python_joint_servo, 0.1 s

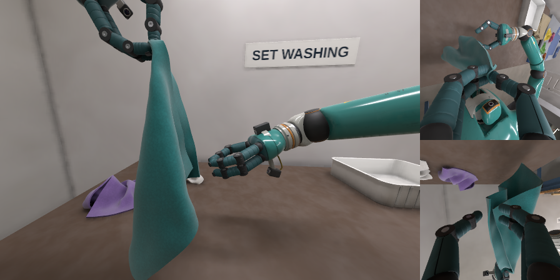R joints 80 43 -81 72 -17 55 -5, 491 39 182, -22 92 -34, -97 -23 0, 30, tips 0 -24 146, 12 23 147, -12 23 147. L joints 118 82 -89 105 -40 65 -41, 424 136 392, 6 -61 -79, 9 -78 61, 0, tips 0 6 142, 12 -9 145, -12 -9 145. Torso joints 484. Base. Head 8 12. Camera 201 13 294, 97 14 -21, 14 -99 0
right.servo_j([1.400, 0.747, -1.407, 1.256, -0.294, 0.958, -0.095])
right.gripper.move(0.030)
right.move_thumb(0.000, -0.024, 0.146)
right.move_index(0.012, 0.023, 0.147)
right.move_middle(-0.012, 0.023, 0.147)
left.servo_j([2.060, 1.431, -1.552, 1.841, -0.691, 1.126, -0.718])
left.gripper.move(0.000)
left.move_thumb(0.000, 0.006, 0.142)
left.move_index(0.012, -0.009, 0.145)
left.move_middle(-0.012, -0.009, 0.145)
torso.move(0.484)
base.move(0.000, 0.000, 0.000)
head.move(0.141, 0.210)

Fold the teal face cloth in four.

right.servo_j([1.402, 0.733, -1.408, 1.248, -0.296, 0.953, -0.093])
left.servo_j([2.059, 1.432, -1.552, 1.840, -0.690, 1.127, -0.720])
left.move_thumb(0.000, -0.009, 0.134)
left.move_index(0.012, 0.005, 0.139)
left.move_middle(-0.012, 0.005, 0.139)
